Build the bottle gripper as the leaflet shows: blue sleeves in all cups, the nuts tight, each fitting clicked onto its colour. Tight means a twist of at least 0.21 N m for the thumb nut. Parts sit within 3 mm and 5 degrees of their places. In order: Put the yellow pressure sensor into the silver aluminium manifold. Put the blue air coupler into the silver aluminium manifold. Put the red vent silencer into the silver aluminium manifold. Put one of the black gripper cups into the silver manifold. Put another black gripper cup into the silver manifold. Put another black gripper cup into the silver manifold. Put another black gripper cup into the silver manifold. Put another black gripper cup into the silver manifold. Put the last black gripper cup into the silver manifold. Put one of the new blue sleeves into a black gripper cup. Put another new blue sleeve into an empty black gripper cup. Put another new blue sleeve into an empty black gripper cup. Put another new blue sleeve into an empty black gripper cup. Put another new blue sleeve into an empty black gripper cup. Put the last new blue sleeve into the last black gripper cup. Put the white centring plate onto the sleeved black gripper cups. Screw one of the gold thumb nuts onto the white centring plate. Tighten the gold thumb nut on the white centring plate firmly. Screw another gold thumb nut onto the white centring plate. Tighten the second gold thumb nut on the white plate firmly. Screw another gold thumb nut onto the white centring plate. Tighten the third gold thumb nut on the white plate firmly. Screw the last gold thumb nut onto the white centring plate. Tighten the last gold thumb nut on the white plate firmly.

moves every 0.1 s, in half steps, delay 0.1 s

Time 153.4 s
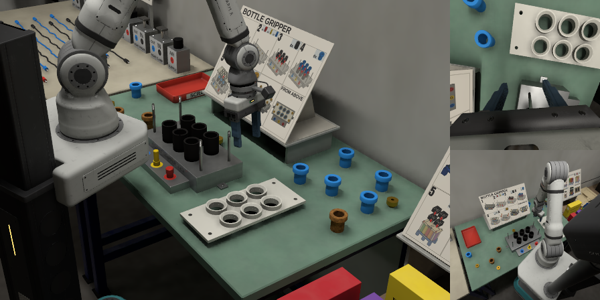C530 R519696599508600495444500417066e475555594

R591524483501416506500
R594526497501414506500
R595524513499412506500
R594522526499410506500
R594520536499418506500
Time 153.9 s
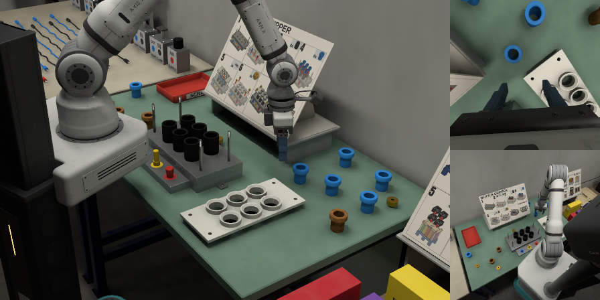C530 R543702597503600500515500401066e490568593

R594516542499430504500
R593512549498452502500
R592508553498476500500
R593506559
R592506563
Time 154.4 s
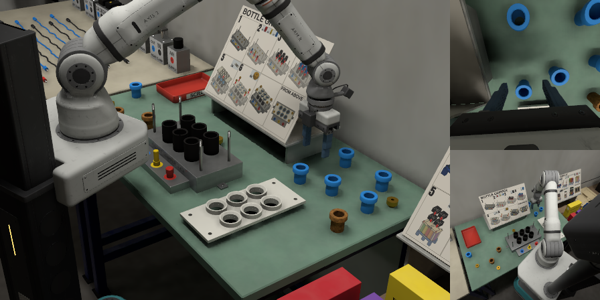C530 R567706609499600500556500417066e501584600

R588512562
R583522559
R566530545
R537536526
R515526511
